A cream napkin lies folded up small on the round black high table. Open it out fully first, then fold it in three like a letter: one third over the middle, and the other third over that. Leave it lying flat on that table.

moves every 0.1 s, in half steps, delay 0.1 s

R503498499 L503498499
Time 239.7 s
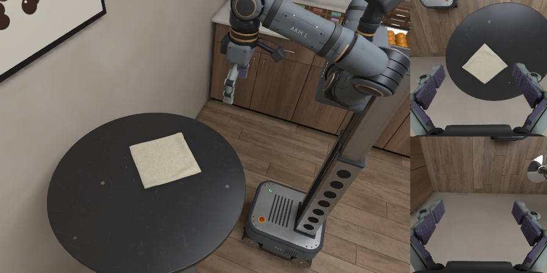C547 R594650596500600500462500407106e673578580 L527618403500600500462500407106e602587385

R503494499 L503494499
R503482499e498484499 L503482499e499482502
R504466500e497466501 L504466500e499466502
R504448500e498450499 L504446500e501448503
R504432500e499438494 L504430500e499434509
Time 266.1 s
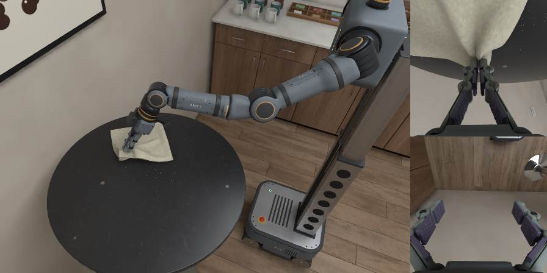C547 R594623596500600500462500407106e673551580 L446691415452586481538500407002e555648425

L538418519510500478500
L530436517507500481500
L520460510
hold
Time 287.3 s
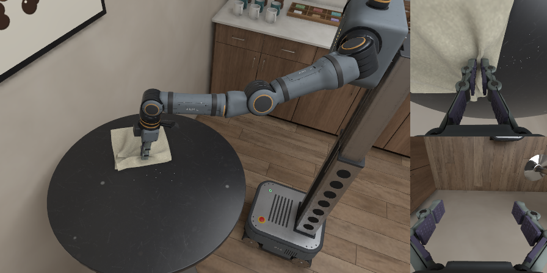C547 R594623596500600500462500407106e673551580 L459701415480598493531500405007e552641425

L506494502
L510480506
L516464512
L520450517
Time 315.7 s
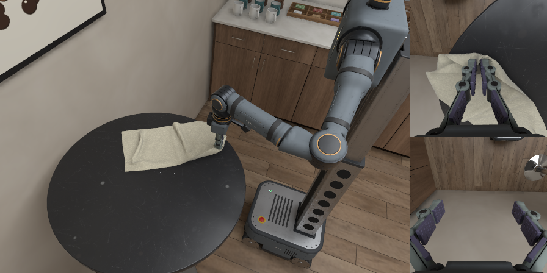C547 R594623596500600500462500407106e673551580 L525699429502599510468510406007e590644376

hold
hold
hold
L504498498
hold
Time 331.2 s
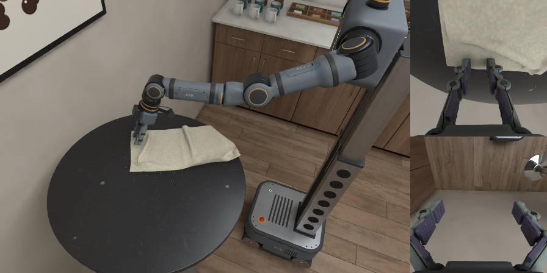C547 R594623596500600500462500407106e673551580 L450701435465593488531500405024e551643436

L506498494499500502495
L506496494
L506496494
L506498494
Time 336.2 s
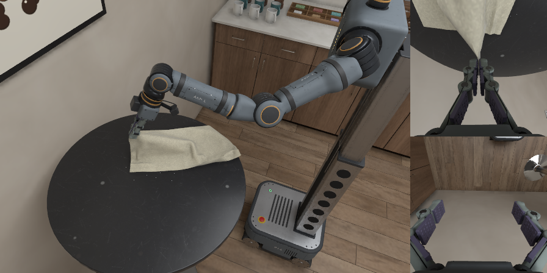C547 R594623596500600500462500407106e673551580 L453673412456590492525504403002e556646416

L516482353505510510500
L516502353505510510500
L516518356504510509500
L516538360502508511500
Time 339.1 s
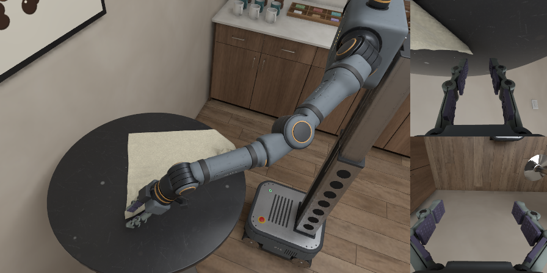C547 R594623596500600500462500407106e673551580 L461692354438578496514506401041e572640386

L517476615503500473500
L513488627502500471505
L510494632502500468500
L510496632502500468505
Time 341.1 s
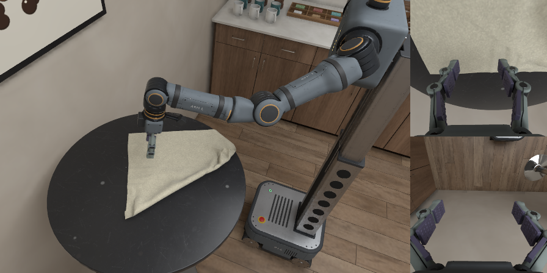C547 R594623596500600500462500407106e673551580 L465688413483599497515500401065e555645417

L498540537502500494500
L493564555502500489500
L492576561502500489500
L493570552
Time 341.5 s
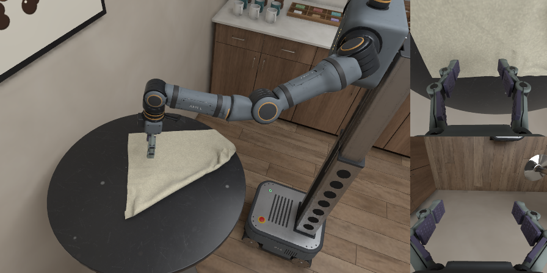C547 R595623596500600500462500407106e673551580 L465692417486599498515500401065e554644421

L493556536499500497500
L488536523498498506500
L476518518498494515500
L467506519495492523500
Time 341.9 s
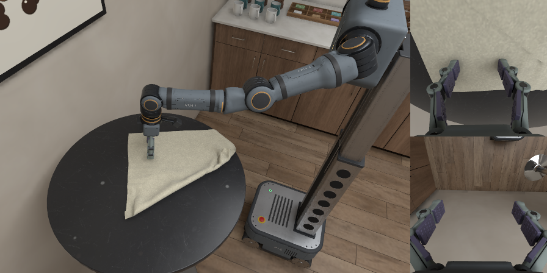C547 R594623596500600500462500407106e673551580 L462702424488599498515500401065e551640428

L460500522494492527500
L460494522495492526500
L461486520497492524500
L478468519498492515492
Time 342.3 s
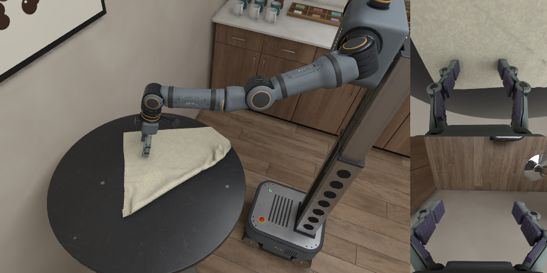C547 R595623596500600500462500407106e673551580 L456702427476597495519500402065e551641430

L506448520498494506500
L543442525502492494485
L578452534505490484500
L602466541506486475489
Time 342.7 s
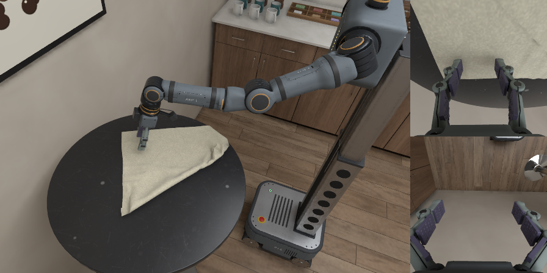C547 R594623596500600500462500407106e673551580 L456696430473596494523500403050e554647429

L613478546508486472500
L615482550508486469484
L617486551511484469500
L601488543508486472500
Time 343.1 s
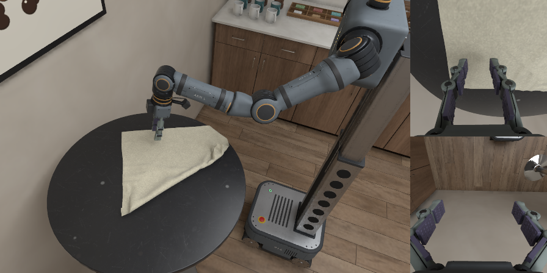C547 R595623596500600500462500407106e673551580 L470693436484599495529500404034e558653428

L571492526
L539494513
hold
hold
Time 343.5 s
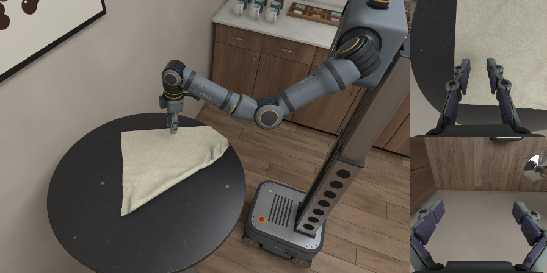C547 R594623596500600500462500407106e673551580 L482691442495600498535500406029e562658427

hold
L503498499501500498500
hold
L512514496501500498500
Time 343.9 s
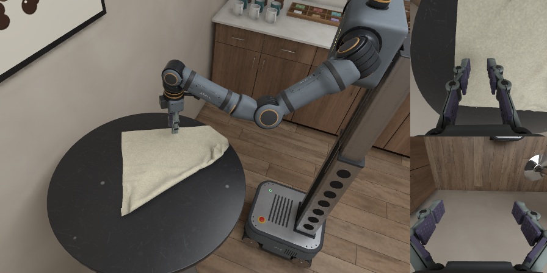C547 R594623596500600500462500407106e673551580 L482691442496600498535500406029e561657427

L527542491503500495500
L535562489503500492500
L530564491
L519548493
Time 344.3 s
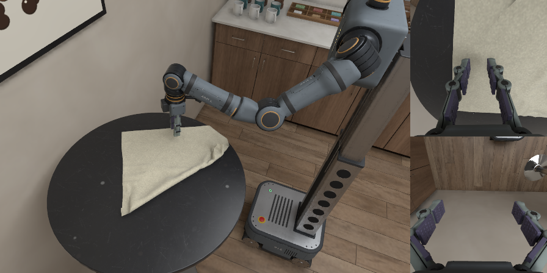C547 R594623596500600500462500407106e673551580 L485696441498600499535500406029e563659426

L509528496
hold
hold
hold
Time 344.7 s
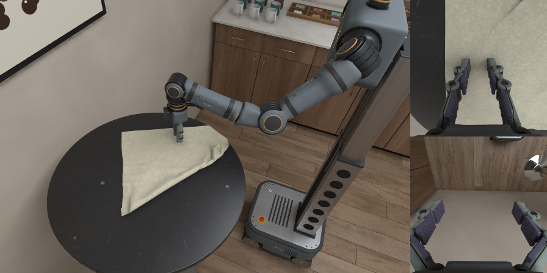C547 R594623596500600500462500407106e673551580 L487702441500600500535500406029e565661425

hold
hold
L503498499
L503494499
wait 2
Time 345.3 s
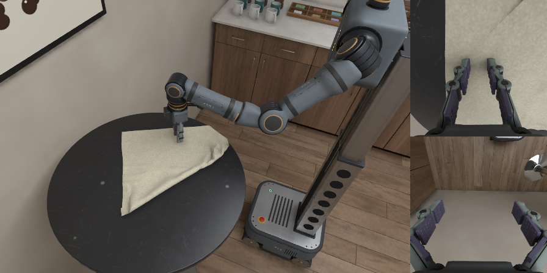C547 R594623596500600500462500407106e673551580 L487702441500600500535500406029e565661425

L503496499
L503498499500502500497
L504500498
L505500496500500500494
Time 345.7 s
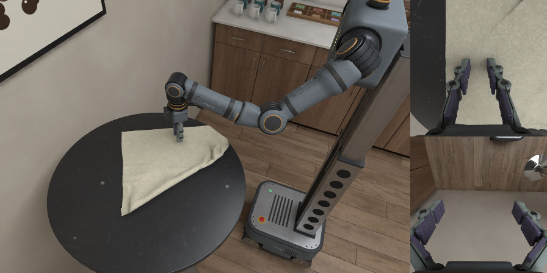C547 R594623596500600500462500407106e673551580 L487702441500600500534500406026e565661425

hold
L504498493500500500497
L504498493500500500495
hold
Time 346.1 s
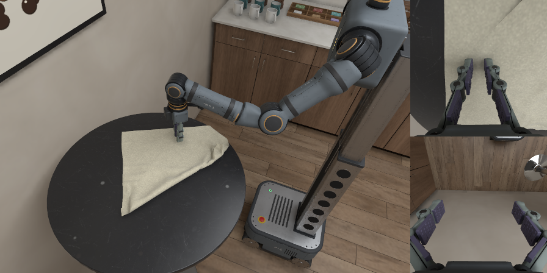C547 R594623596500600500462500407106e673551580 L487702440500600500535500406018e565661425

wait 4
L501498498
hold
hold
hold
L500498504502500501513
L499498509
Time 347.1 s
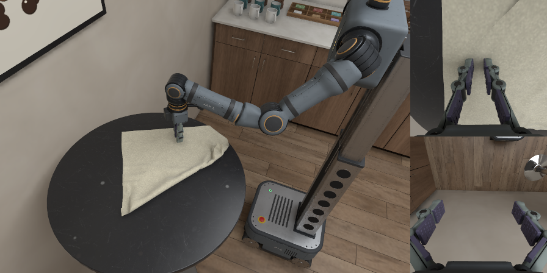C547 R594623596500600500462500407106e673551580 L487702440500600500535500406017e565661424

hold
hold
L502500501
L503500499500500500494
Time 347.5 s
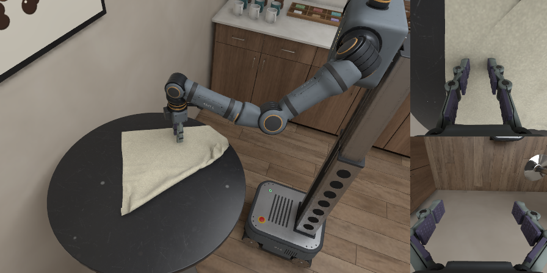C547 R594623596500600500462500407106e673551580 L487702441500600500535500406030e565661425

hold
L504500498
L503500495500500500490
L504500493
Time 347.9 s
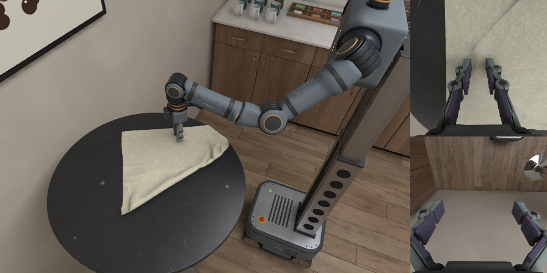C547 R594623596500600500462500407106e673551580 L487702441500600500535500406023e565661425

hold
L504498493
hold
hold
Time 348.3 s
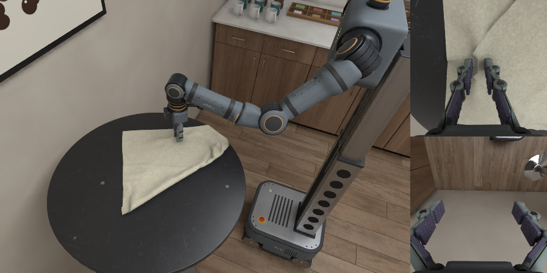C547 R594623596500600500462500407106e673551580 L487702440500600500535500406019e565661424

hold
hold
L503500499499500502505
L501500503499500502511
L501500506
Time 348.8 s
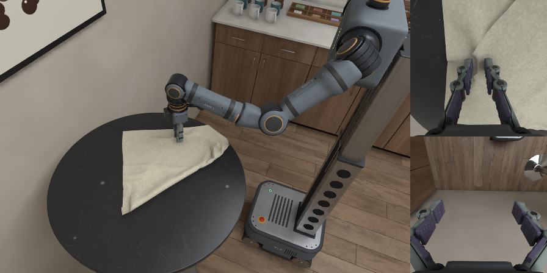C547 R594623596500600500462500407106e673551580 L487702440500600500535500406020e565661424

L500500507500500500500
hold
L501498503
L498492499
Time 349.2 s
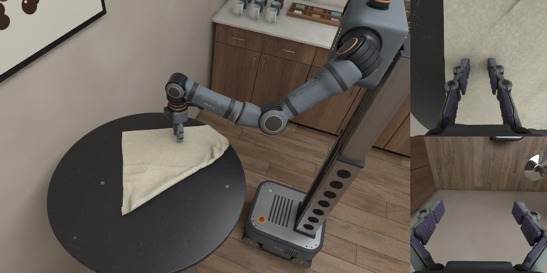C547 R594623596500600500462500407106e673551580 L487702441500600500535500406030e565661425

L497484498498500503500
L498482496494500513500
L499482497491500525500
L504486498487500535500
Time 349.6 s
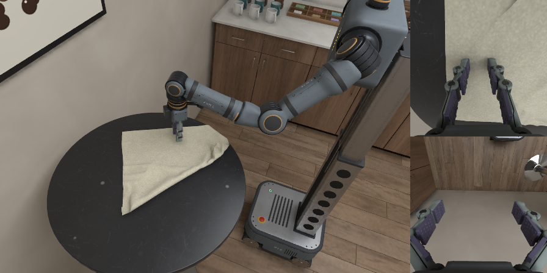C547 R594623596500600500462500407106e673551580 L486700441497600499535500406030e565661425

L506488499487500539500
L507490500486500541500
L504490500487500539500
L503492502489500528500
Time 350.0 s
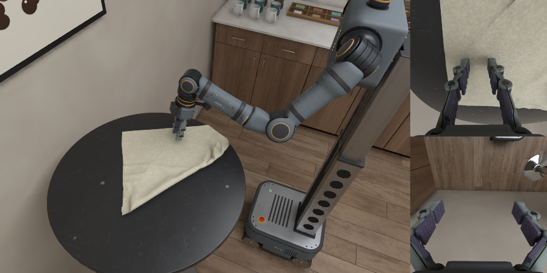C547 R595623596500600500462500407106e673551580 L487699441475596491535500406030e574669421

hold
hold
hold
hold
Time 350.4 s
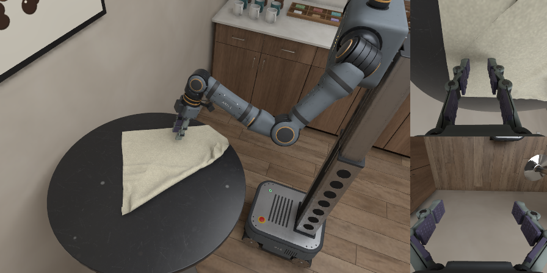C547 R594623596500600500462500407106e673551580 L486698441468594488535500406030e577671421

hold
L500506500
L497512501
L496516502
L496514502
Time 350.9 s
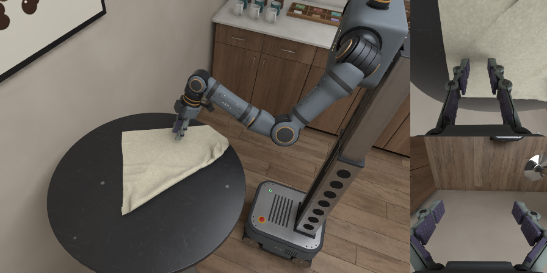C547 R594623596500600500462500407106e673551580 L486699441468594488535500406030e577671421

L497510501
L500506500
hold
L503500499502500501495
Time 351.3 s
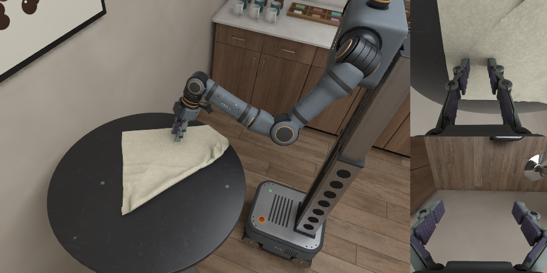C547 R594623596500600500462500407106e673551580 L485701441468594488535499406030e577671422

L504500498
L503498495500500500492
L503498495500500500493
L504498493500500500495
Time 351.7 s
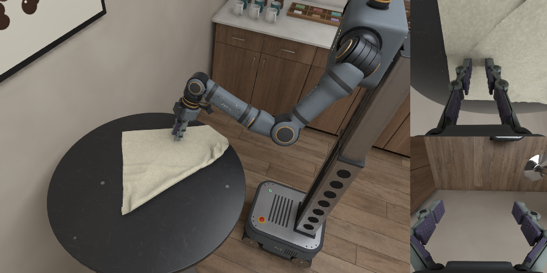C547 R594623596500600500462500407106e673551580 L486701441468594488535500406022e577671422

L504498493500500500490
L504498493500500500505
L503498495500500500507
hold
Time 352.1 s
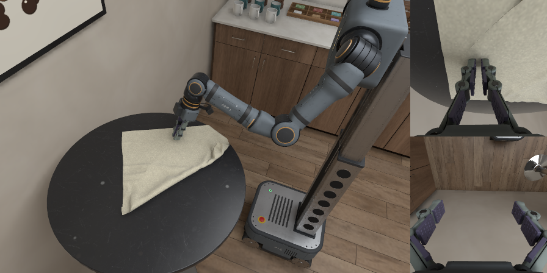C547 R594623596500600500462500407106e673551580 L486701440468594488535500406008e578671421

hold
hold
hold
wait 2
L501498503500500500510
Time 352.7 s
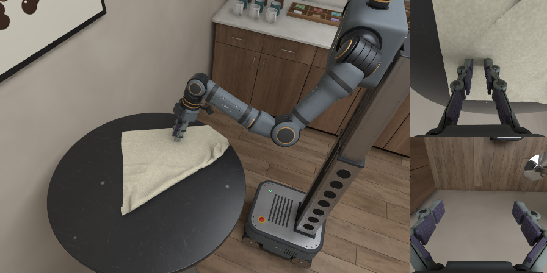C547 R594623596500600500462500407106e673551580 L486701440468594488535500406019e578671421

L500498507
hold
hold
hold
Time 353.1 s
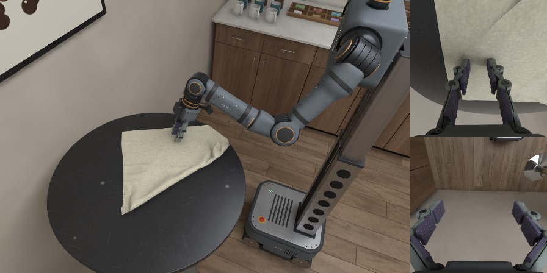C547 R594623596500600500462500407106e673551580 L486701441468594488535500406029e577671422

L502500501500500500494
L501500498
L502500497
L503498495500500500493
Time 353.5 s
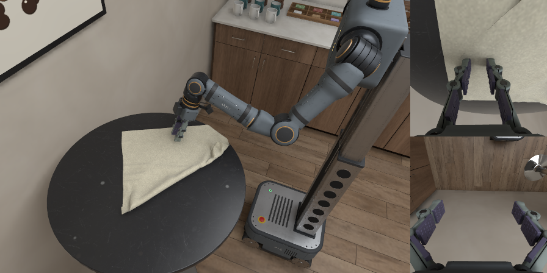C547 R594623596500600500462500407106e673551580 L485701441468594488535500406023e577671422

L504498493500500500493
L504498493500500500490
L504498493500500500505
L503498495500500500508
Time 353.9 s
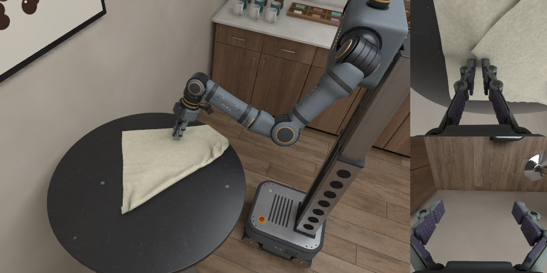C547 R594623596500600500462500407106e673551580 L486701441468594488535500406009e577671421

hold
hold
hold
hold
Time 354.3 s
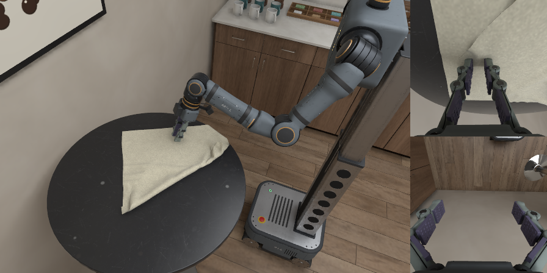C547 R594623596500600500462500407106e673551580 L486701440469594488535500406019e577671421

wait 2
L504498498502500501495
L503500495501500503491
L504500493499500502491
L504500493500500500491
hold
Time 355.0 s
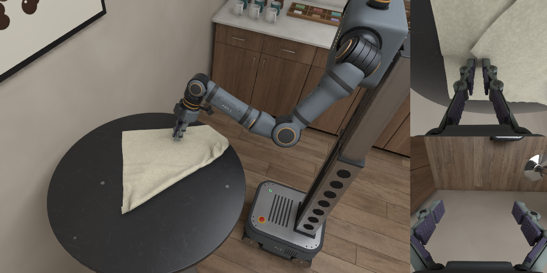C547 R594623596500600500462500407106e673551580 L486701440468594488535500406010e578671420

hold
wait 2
L504498498
hold
hold
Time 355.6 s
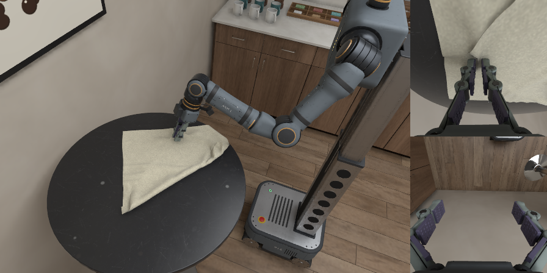C547 R594623596500600500462500407106e673551580 L486701439468594488535500406010e578671420

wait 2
L500498500500500500505
L500498500500500500509
L501498503
L500498504
